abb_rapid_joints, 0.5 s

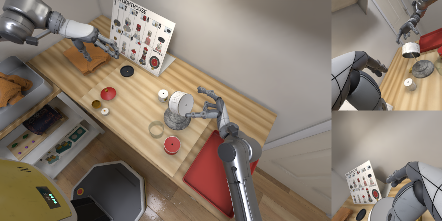R joints 30 64 -29 113 107 -29 43, 623 -179 1038, -15 94 -31, 99 15 0, 104, tips 9 -10 133, 25 113 135, 7 113 136, -11 44 71. L joints 35 75 -20 138 81 -55 15, 532 204 1099, 17 -22 -96, -58 77 -27, 104, tips 9 10 133, 26 -112 135, 6 -113 135, -11 -43 72. Torso joints 721. Base. Camera 324 -247 1537, 36 24 -90, 60 -80 3
T_ROB_R: MoveAbsJ [30.4,63.8,-29.1,113.5,106.8,-29.5,43.1], vmax, fine, tool0;
T_ROB_R: g_MoveTo 103.7;
T_ROB_R: Set_thumb [8.8,-9.8,133.1];
T_ROB_R: Set_index [25.4,112.5,134.8];
T_ROB_R: Set_middle [7.0,113.0,135.5];
T_ROB_R: Set_ring [-11.0,43.7,71.5];
T_ROB_L: MoveAbsJ [35.5,74.7,-19.9,138.4,81.0,-55.3,15.4], vmax, fine, tool0;
T_ROB_L: g_MoveTo 103.7;
T_ROB_L: Set_thumb [8.7,10.2,133.0];
T_ROB_L: Set_index [25.9,-112.5,134.8];
T_ROB_L: Set_middle [6.5,-112.6,135.3];
T_ROB_L: Set_ring [-11.0,-43.1,71.6];
Set_torso [721.1];
Set_base [0.0,0.0,0.0];

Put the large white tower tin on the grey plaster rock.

T_ROB_R: MoveAbsJ [20.8,61.5,-32.3,120.0,69.9,-11.2,77.9], vmax, fine, tool0;
T_ROB_R: Set_thumb [8.6,-9.3,133.1];
T_ROB_R: Set_middle [7.0,113.1,135.5];
T_ROB_L: MoveAbsJ [35.5,74.6,-20.1,138.3,80.9,-55.4,15.4], vmax, fine, tool0;
T_ROB_L: Set_thumb [8.8,9.9,133.1];
T_ROB_L: Set_ring [-10.7,-43.2,72.2];
